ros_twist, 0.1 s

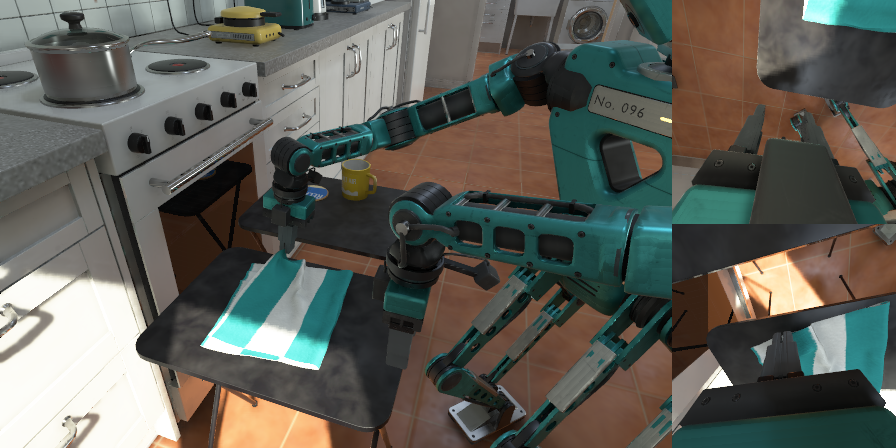R 523 -360 634, 7 -6 -100, -69 72 -9, 2. L 489 25 705, 1 -1 -100, -70 -71 0, 52. Camera 756 357 1160, -37 -76 -53, -90 43 1

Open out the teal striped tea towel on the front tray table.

right_twist: {linear: {x: 0.001, y: 0.002, z: 0.004}, angular: {x: 0.00, y: 0.00, z: 0.00}}
right_gripper: {position: 0.000}
left_twist: {linear: {x: 0.000, y: 0.000, z: 0.000}, angular: {x: 0.00, y: 0.00, z: 0.00}}
left_gripper: {position: 0.052}
